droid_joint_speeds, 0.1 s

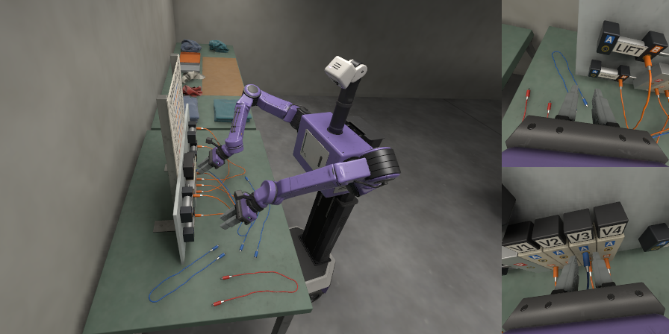R joints 112 40 61 110 27 79 73, 616 -172 140, 73 -15 -67, -21 -98 0, 28. L joints 154 30 17 116 -105 -21 -95, 604 213 203, 73 -15 -67, -20 -98 0, 28. Torso joints 742. Base. Camera 771 780 954, -31 -71 -64, -94 33 8

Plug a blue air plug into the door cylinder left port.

[0.22, 0.08, 0.02, 0.29, 0.07, 0.22, -0.04, 0.70, 0.01, 0.01, 0.00, 0.01, -0.01, -0.01, 0.01, 0.70, 0.000, 0.000, 0.000, 0.00]
